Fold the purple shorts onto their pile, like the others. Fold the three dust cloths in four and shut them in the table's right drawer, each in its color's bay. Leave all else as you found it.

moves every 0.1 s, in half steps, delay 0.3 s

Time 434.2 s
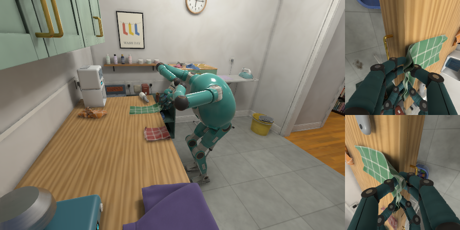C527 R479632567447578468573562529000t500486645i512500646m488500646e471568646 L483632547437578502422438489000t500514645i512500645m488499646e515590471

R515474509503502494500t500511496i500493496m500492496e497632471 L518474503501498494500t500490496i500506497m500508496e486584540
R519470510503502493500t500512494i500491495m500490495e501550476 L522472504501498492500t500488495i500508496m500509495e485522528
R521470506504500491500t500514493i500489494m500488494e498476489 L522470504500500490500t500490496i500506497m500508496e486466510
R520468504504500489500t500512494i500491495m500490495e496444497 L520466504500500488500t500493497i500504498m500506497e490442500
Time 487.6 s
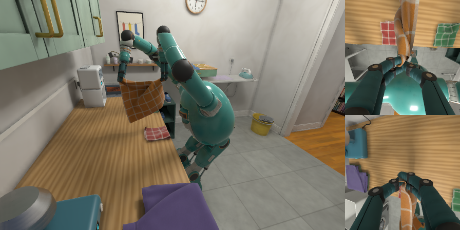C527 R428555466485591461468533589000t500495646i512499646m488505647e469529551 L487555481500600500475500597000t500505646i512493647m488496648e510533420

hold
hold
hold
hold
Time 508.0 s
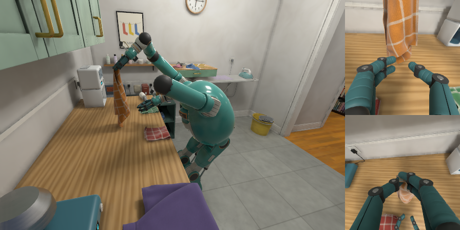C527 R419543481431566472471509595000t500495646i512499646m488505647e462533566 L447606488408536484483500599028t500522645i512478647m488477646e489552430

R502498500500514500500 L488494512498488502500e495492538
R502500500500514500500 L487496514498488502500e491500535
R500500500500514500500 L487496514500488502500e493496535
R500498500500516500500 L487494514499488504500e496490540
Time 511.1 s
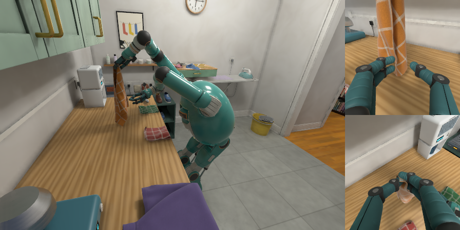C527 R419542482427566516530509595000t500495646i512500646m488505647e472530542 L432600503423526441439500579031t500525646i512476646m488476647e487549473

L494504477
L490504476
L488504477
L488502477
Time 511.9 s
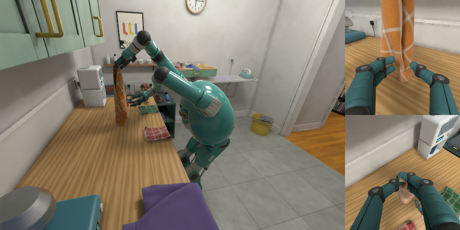C527 R419542482427566516529509595000t500495646i512500646m488505647e472530542 L430601494424526441439500579031t500525646i512476646m488476647e486548466

hold
hold
L500500500
hold
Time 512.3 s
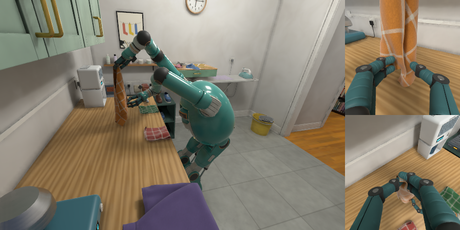C527 R419542482427566516529509595000t500495646i512500646m488505647e472530542 L427602491424526441439500579031t500525646i512476646m488476647e486548463

Lt500495500i500504501m500505500
Lm500506500
Lt500495500i500505500m500506500
Lt500495500i500506500m500506500
Lt500495500i500506500m500506500
Lt500495500i500506500m500506500
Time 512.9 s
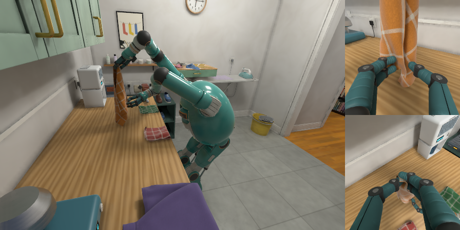C527 R419542482427566516529509595000t500495646i512500646m488505647e472530542 L427602491423526441439500579024t500521646i512479647m488480647e486548463

Lt500495500i500506500m500506500
Lt500495500i500506500m500506500
Lt500495500i500506500m500506500
Lt500495500i500506500m500506500
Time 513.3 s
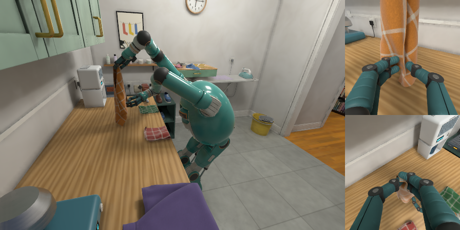C527 R419542482427566516529509595000t500495646i512500646m488505647e472530542 L427602491423526441439500579011t500515646i512486647m488487647e486548463

Lt500495500i500506499m500507499
Lt500495500i500507499m500507499
Lt500494499i500507499
Lt500494498i500504498m500505498
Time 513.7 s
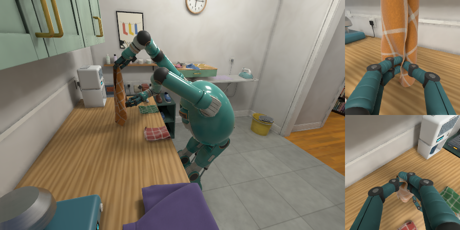C527 R419542482427566516529509595000t500495646i512500646m488505647e472530542 L427602491423526441439500579000t500509646i512493647m488494647e486548463

Lt500486493i500510495m500512494
Lt500479489i500516492m500517491
Lt500478488i500517492m500519491
Li500517492m500518491
hold
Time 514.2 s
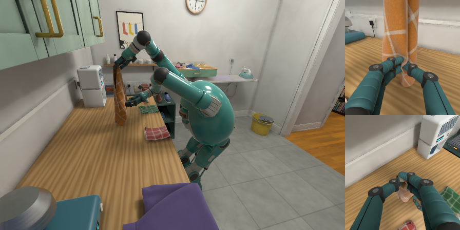C527 R419542482427566516529509595000t500495646i512500646m488505647e472530542 L427602491423526441439500579000t500508647i512495647m488495648e486548463

hold
hold
hold
R500500500500498500500 L506498501502500498500
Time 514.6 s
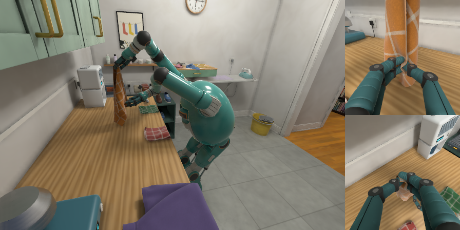C527 R419542482427566516529509595000t500495646i512500646m488505647e472530542 L427602491423526441439500579000t500507646i512496647m488496648e486548463

R502502498498496498500 L510496502503500496500
R502502498499496496500 L514494503503502494500
R502504498499496496500 L516492503503502493500
R503506496499494496500 L520490504504502491500
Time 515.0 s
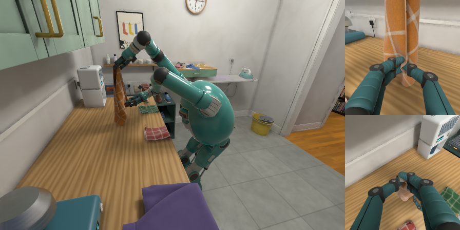C527 R419542482427566516529509595000t500495646i512500646m488505647e472530542 L427602491424526441439500579000t500507646i512496647m488496648e486548463

R505506497499494496500 L522488504504502489500
R505506497497494493500 L522486504506504489500
R503506496497492493500 L524486504507504487500
R503506496497492493500 L526486503507502487500
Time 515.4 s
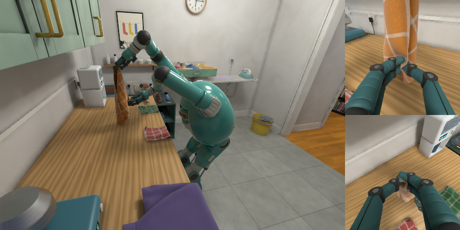C527 R420543482428569512526509596000t500495646i512500646m488505647e471530543 L431600492424532443440501580000t500507646i512497647m488496647e487546461

R503506494497492493500 L530484504507504485500
R505508495498490491500 L532482504507504485500
R505508493498490491500 L532480502507504485500
R503506493498490491500 L532480502509504483500
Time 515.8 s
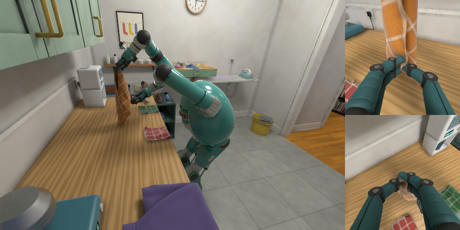C527 R421544481432573506520510597000t500495646i512500646m488505647e469531545 L437597493427543447443503582000t500507646i512497647m488496647e490542455

R503508493498488491500 L535480500510504481500
R505508493498488491500 L535478500510506481500
R506508491496488491500 L533476500510506481500
R504508489496488489500 L535474500510504480500e519482475
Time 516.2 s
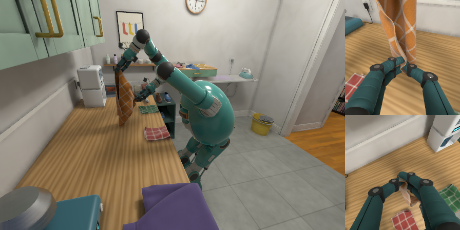C527 R422546479436577500513511599000t500495646i512500646m488505647e467532547 L445593494431555453446505584000t500506646i512497647m488496647e493538449

R504508491496488489500 L535472500508504479500
R506506491496488489500 L535470498510506480500
R506508491498488489500 L535472497510506480500
R504508489496488491500 L536472495510506480500
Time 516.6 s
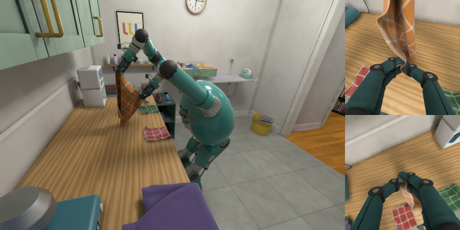C527 R423548477441581493506513599000t500496646i512500647m488505647e466533548 L452589494437566459450506587000t500506646i512497647m488496647e495536445

R505508487496486491500 L536470493510504480500
R504508491496486489500 L536470491510504480500
R504508491496488489500 L534470490510506480500
R504508491498488489500 L532470490510506480500
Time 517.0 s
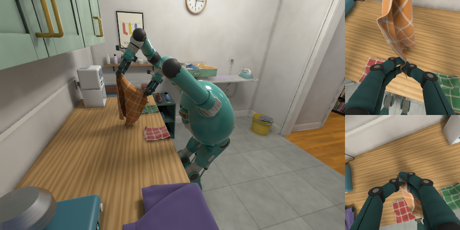C527 R424549474449585485497515599000t500496646i512500647m488505647e464534549 L460582494446578468456506589000t500506646i512497647m488496647e499534438

R506508489498488489500 L530470490508506479500
R506508489496488491500 L531470488508506479500
R504508491496488491500 L529470487510504481500
R503508493498488489500 L527472487510504481500
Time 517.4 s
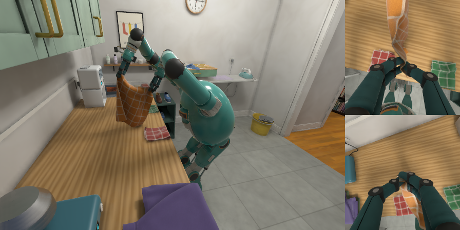C527 R426552472459588478488519598000t500496645i512500647m488505647e462537548 L469575491460589477461506592000t500506646i512497647m488497647e503533431

R503508493498488491500 L527474487508504481500
R503508493498490491500 L523476484508504481500
R503506493498490491500 L521476486507504483500
R504506491498490491500 L521478486507504485500
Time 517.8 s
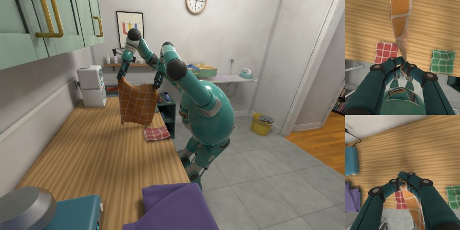C527 R427553470466590473482522596000t500496645i512500647m488505647e461538548 L475570489471594484465505594000t500506646i512497647m488497647e505534427

R504506491497490493500 L521480484507504485500
R503504493497492493500 L519480485507504485500
R503504493497492493500 L517482485507504487500e511500486
R503504494497492493500 L515482487506504489500
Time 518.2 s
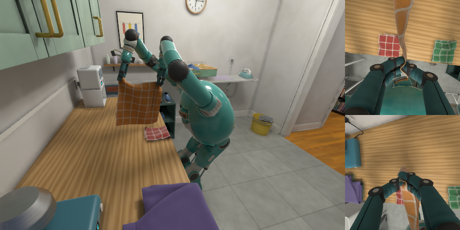C527 R428555468474592469476525594000t500496645i512500647m488505647e459540548 L480564486483598490469504595000t500506646i512497647m488497647e506534424

R503504494497494495500 L513484486504504491500
R503504496499494496500 L510486488504502491500
R503504496499494496500 L510488490504502491500
R501504496499496496500 L510490492503502493500
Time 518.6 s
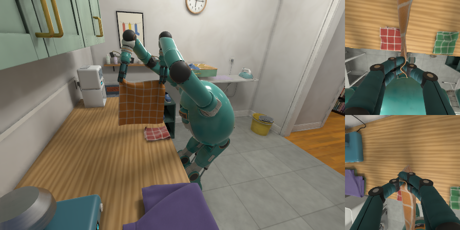C527 R429556466481592466471528592000t500496645i512500647m488505647e459542547 L484560483492600496472502596000t500506646i512497647m488497647e508535421

R501502496498496498500 L507492493503502494500
L503496494
hold
L500500500
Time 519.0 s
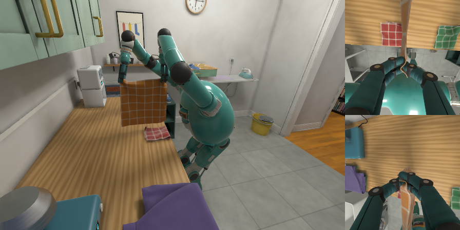C527 R429557465485592464469530590000t500496645i512500647m488505647e458543546 L487557481499600499474500596000t500506646i512497647m488497647e509535419

hold
hold
hold
hold
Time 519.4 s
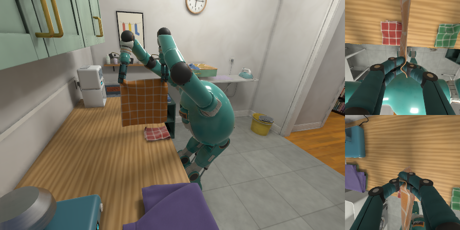C527 R429557465486592463468531590000t500496645i512500647m488505647e458543546 L487557480500600500474500597000t500506646i512497647m488497647e509535419

hold
hold
hold
hold
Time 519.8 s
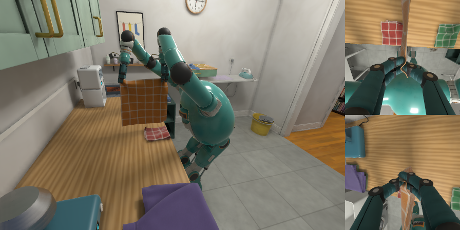C527 R429557465486592463468531590000t500496645i512500647m488505647e458543546 L487557480500600500474500597000t500506646i512497647m488497647e509535419

hold
hold
hold
hold
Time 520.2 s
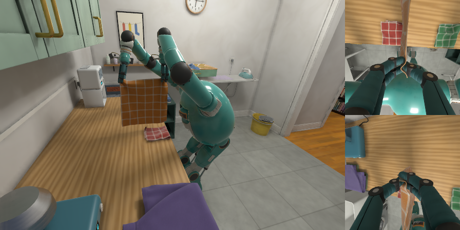C527 R429557465486592463468531590000t500496645i512500647m488505647e458543546 L487557480500600500474500597000t500506646i512497647m488497647e509535419

R499508506502500498500 L499506508498500498500
R495514513505502497500 L495514513496500497500
R493518517507502495500 L493518517496500499500
R495520517507500497500 L494518519496500499500e493496513
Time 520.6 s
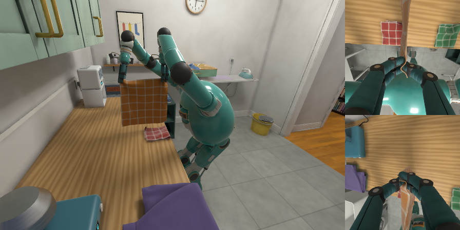C527 R429557465486592464468530590000t500496645i512500647m488505647e458543546 L487557481500600499474501597000t500506646i512497647m488497647e508535419

R495522517506500499500 L494520519
R494522519506502499500 L494522521498500500500
R494524519506502499500 L494526521498500500500
R494526519506502501500 L496524522498500500500
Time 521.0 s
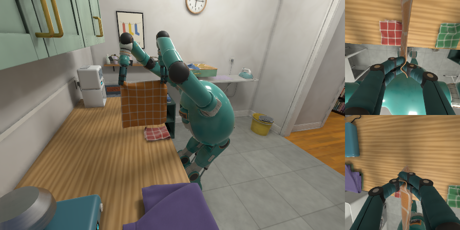C527 R428561469487594468470527591000t500496645i512500647m488505646e456545549 L486562485501600497474503597000t500506646i512497647m488497647e506535422

R494522523506502501500 L495520526
R492516529508500501500 L492516529
R492514533508500501500 L490512533
R489512535506502501500 L489510535
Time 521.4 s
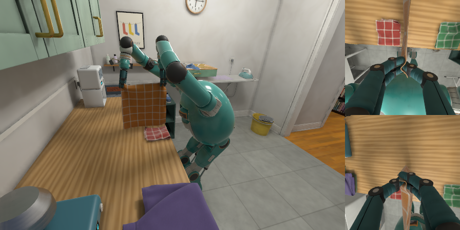C527 R427566473487595472471523593000t500496645i512500647m488505646e454546552 L485566489501600495474505596000t500506646i512497647m488497647e504536425

R489512537506502501500 L491512539
R491512539508500501500 L491512539
R491512539508500501500 L491512539
R491512537506502501500 L489514539
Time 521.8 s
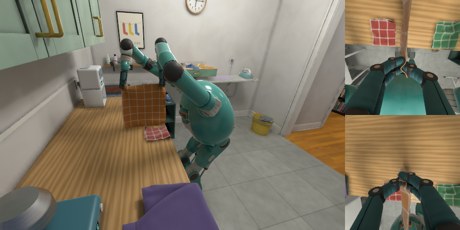C527 R425569481485596477472518594000t500496645i512500647m488505646e452547557 L483569496501600495474505596000t500506646i512497647m488497647e501536430

R491518535506502501500 L489520535e490500529
R492524531506502501500 L490524531
R490530529506502501500 L492528529502500500500
R491532527504500501500 L493532527
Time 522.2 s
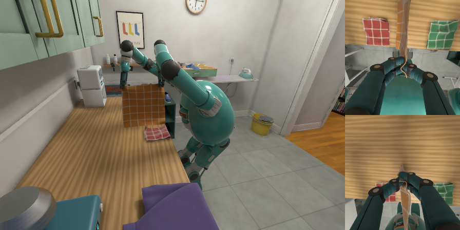C527 R423572489484597482472513595000t500496645i512500647m488505646e451548563 L481572505501600495474505596000t500506646i512497647m488497647e497536438

R493534525504500501500 L493534525502500500500
R495534526504502501500 L493534525504500501500
R496532524506502501500 L496534524
R494532521 L496534522
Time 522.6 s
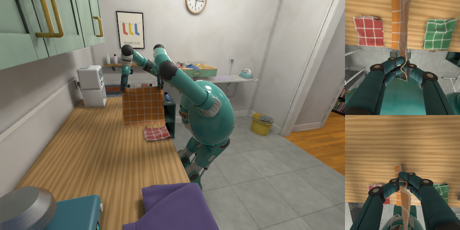C527 R421580496483598486473508596000t500496645i512500647m488505646e449552571 L479580512501600496474504597000t500506646i512497647m488497647e494538443

R494532519504500501500 L494532519
R494534521504500501500e498508522 L494532519502500500500
R496532520504500501500 L494532519
R497530518 L494530519
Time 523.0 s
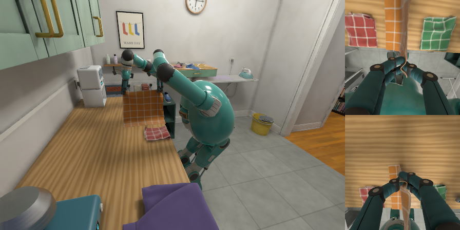C527 R420586501482598489474506596000t500496645i512500647m488505646e448555574 L478586516501600497474503597000t500506646i512497647m488497647e492541445

R495530517502502500500 L496530520502500500500
R495530517504502501500 L495528517
R497526516 L495528515
R495524515 L497526514502500500500
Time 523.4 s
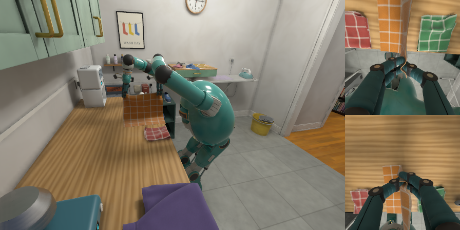C527 R419593505481598492474503596000t500496645i512500647m488505646e447557579 L476593521501600498474502597000t500506646i512497647m488497647e489543448

R495524515502500500500 L497524514
R497524514 L497522516
R498522512502500500500 L495520513
R496518511 L496518511
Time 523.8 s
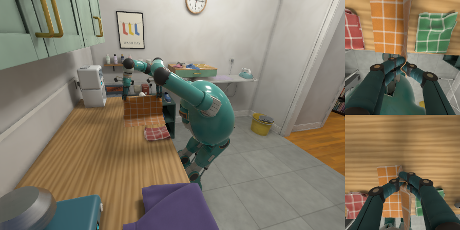C527 R417599509481598493474501597000t500496645i512500647m488505646e446560582 L475599524501600499474501597000t500506646i512497647m488497647e487546450

R497510506 L499512506
R500504502
hold
hold
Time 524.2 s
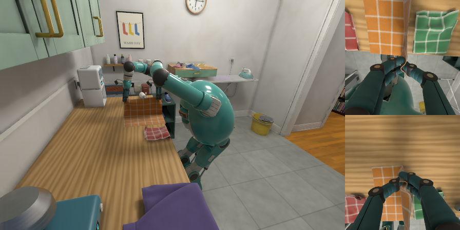C527 R417603511480598495474500597000t500496645i512500647m488505646e446562585 L475603527501600500474501597000t500506646i512497647m488497647e485548453

hold
hold
hold
hold
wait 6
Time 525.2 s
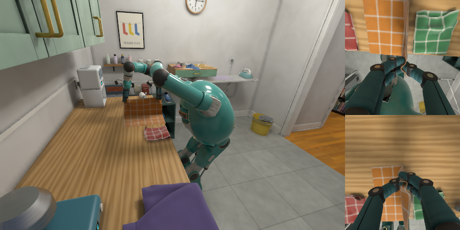C527 R417604511480598495474500597000t500496645i512500647m488505646e446562585 L475604527501600500474501597000t500506646i512497647m488497647e485549453

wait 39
R501504492504500501500 L501504492504502503500e505496487
R503508484506502501500 L505508483506502503500
R504510476506502501500 L504510476506500501500
R505512474506502501500 L505512474508500501500
R507518475508502501500 L507514473510500502500
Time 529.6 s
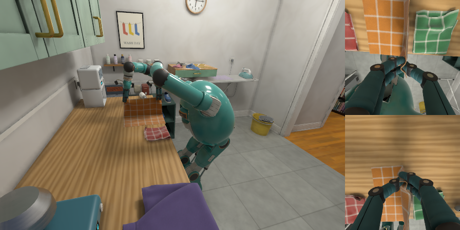C527 R417604511480598496474499597000t500496645i512500647m488505646e446562584 L475604526500600500475499597000t500506646i512498647m488497647e486548452

R507518473510502502500 L508516471510500502500
R508520469510502502500e498494455 L508520471509500504500
R508524469510502500500 L508522469509500504500
R508526469510502500500 L508526467510500502500
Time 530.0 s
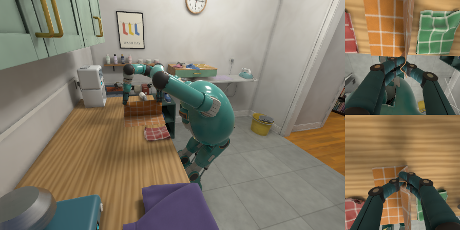C527 R418607506479598501476494597000t500496645i512500647m488505646e445562577 L476607521498600506475493597000t500506646i512498647m488497647e486550443

R508530469510502502500 L508530469512500502500
R508530469510502502500 L508530469512500502500
R508530471512502502500 L510530469512500502500
R508532471512502502500 L508532469512500502500
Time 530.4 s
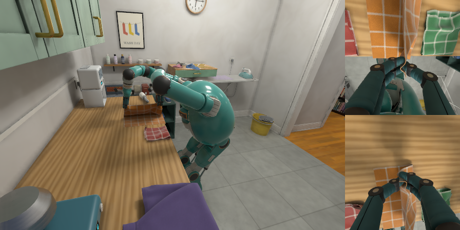C527 R420612499479597509477486596000t500496645i512500647m488505646e444562567 L478612514496599514475485596000t500506646i512497647m488497647e488554431

R508532471510502502500 L508532471512500502500
R505532472508502501500 L507532473511500504500
R505530474508500501500 L507530475509500504500
R506530477508500501500 L506528477508500501500e520520461
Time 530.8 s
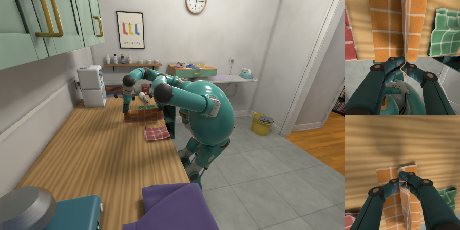C527 R421619493478596518479478595000t500496645i512500647m488505646e444565556 L480619508494597523475476594000t500506646i512497647m488497647e490560420

R506528479508502501500 L506528479508500501500e519520467
R506524481506502501500 L506526481508500501500e518522469
R505522483506500501500 L505524485506500501500e515518472
R505522487 L503522486504500501500
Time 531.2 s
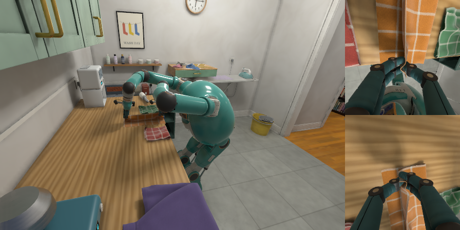C527 R423627486477594525480471594000t500496645i512500647m488505646e446569545 L481626502491595531476467591000t500506646i512497647m488497647e495567408

R502516488504500501500 L502516488504500503500
R501510492 L503510493504500501500
L500502498502500500500
L500500500
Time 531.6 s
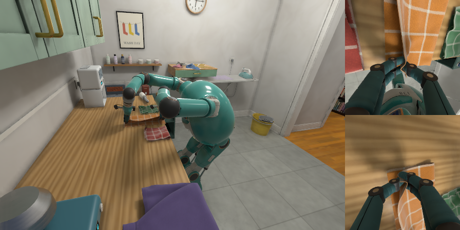C527 R424631483477593528481467593000t500496645i512500647m488505646e447571541 L482630499490593535476464590000t500506646i512497647m488497647e498570404

hold
L500500500
hold
hold
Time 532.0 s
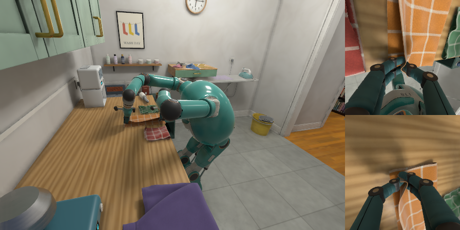C527 R424632482477593530481466592000t500496645i512500647m488505646e447572539 L482632498490593537477462589000t500506646i512498647m488497647e499571402

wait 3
R501500494t500516491i500488493m500488494 L501500494498500500500t500483490i500512493m500514493
R504498489t500503496i500501497m500499497 L504500489496500499500t500496496i500500497m500501497
R505496483496500497500t500487500i500514500m500511500 L505500485494500497500t500511499i500486499m500487499
R506494481493500497500t500482501i500519501m500515501 L505498483493500497500t500516500i500482500m500483500
R506494481492498499500t500481501i500521501m500516501 L504494480490500498500t500516501i500483501m500483501
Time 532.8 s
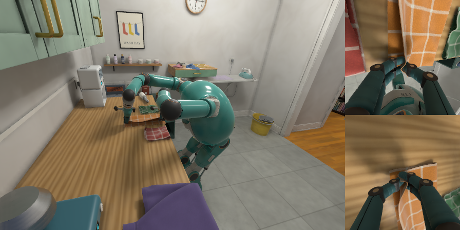C527 R424632482477593529481466592000t500496645i512500647m488505646e447572539 L482632497490593536476463590000t500506646i512498647m488497647e499571402

R506492481490498498500t500490500i500512500m500509500 L503492482488500498500t500509501i500491501m500491501
R505488483488498498500t500497500i500504500m500503500 L505490485488500498500t500503500m500497500
R503486486488498498500 L505488487489500496500
R504482491489498496500t500501500 L502484488487500495500
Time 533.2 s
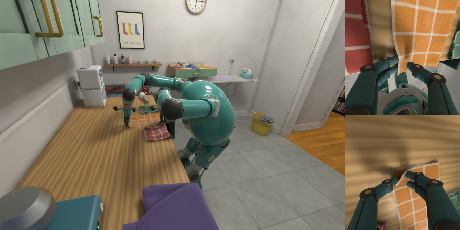C527 R425631478478594525480470593021t500480646i512517647m488518647e448572537 L484631493492595531476468592021t500520645i512482646m488482647e500569402

R503480493489498496500 L500480490486500497500
R503480496488498498500 L501478494486500497500
R502480498488498498500 L503478496487500495500
R502478500487498495500 L500478498487500495500
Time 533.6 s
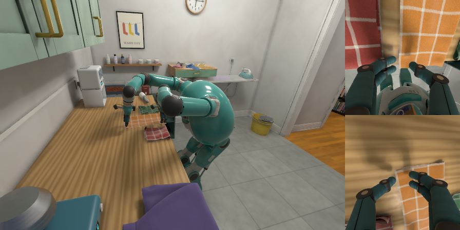C527 R426628474480597517478479595027t500477645i512522647m488522646e448571539 L484629490494597522475477594027t500523645i512479647m488479647e500566403

R502476500489498496500 L498478500489500496500
R502476502490498498500 L498476502488500498500
R504478503490498498500 L500476502488500498500e495470526
R504480503491500496500 L502478502490500498500e496476524
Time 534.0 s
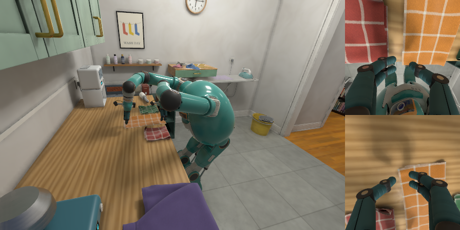C527 R427623474482598507476488596027t500477645i512521647m488521646e446569543 L485624489497599512475488596027t500523645i512479647m488479647e498561408

R502482502493500497500 L502480502492500499500e496482520
R502484502494498499500 L500482502494500497500
R502486500494498499500 L500486502494500497500
L500492502
